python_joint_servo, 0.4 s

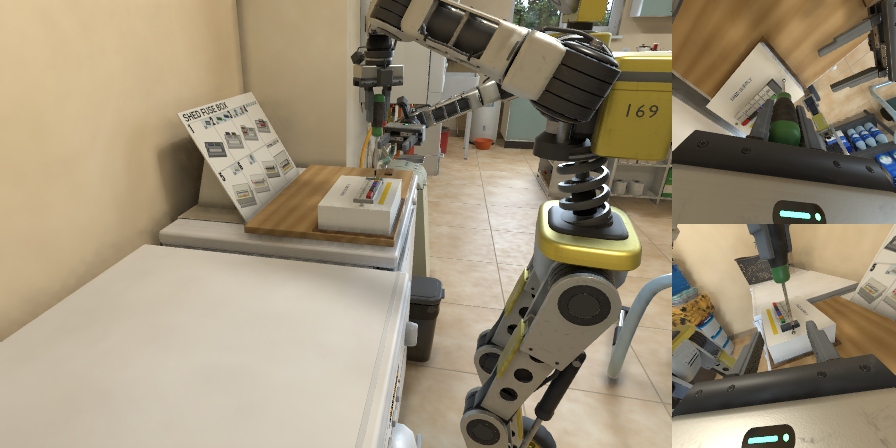R joints 55 68 -79 88 -11 64 -111, 425 -206 998, 6 99 -14, 100 -6 0, 60. L joints 112 -11 -104 62 -63 85 22, 442 -114 1089, 0 0 -100, -72 -69 0, 29. Torso joints 458. Base. Camera 100 948 1277, 36 -85 -39, -92 -39 -1
right.servo_j([0.952, 1.185, -1.374, 1.537, -0.192, 1.119, -1.932])
right.gripper.move(0.060)
left.servo_j([1.947, -0.188, -1.816, 1.078, -1.096, 1.482, 0.390])
left.gripper.move(0.029)
torso.move(0.458)
base.move(0.000, 0.000, 0.000)

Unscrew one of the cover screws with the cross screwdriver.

left.servo_j([1.889, -0.174, -1.727, 1.087, -1.195, 1.535, -0.442])
left.gripper.move(0.019)
